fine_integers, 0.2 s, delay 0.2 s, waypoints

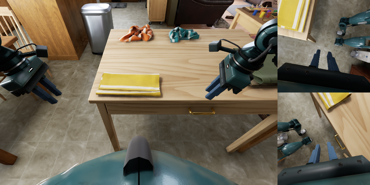R 407 -239 950, 9 25 -97, 94 -34 0, 24. L 389 275 950, -1 -34 -94, -100 0 1, 24. Base. Head 0 48. Camera 108 0 1281, 67 0 -74, 0 -100 0
40720,-23911,95001,-24385,-17027,-3268,2393,38895,27475,95040,20301,-20320,3482,2386,0,0,0,7,8372

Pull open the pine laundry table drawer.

40789,-24297,94669,-24465,-17397,-3469,4493,38834,27418,95045,20368,-20372,3475,2386,60,8,0,19,8365
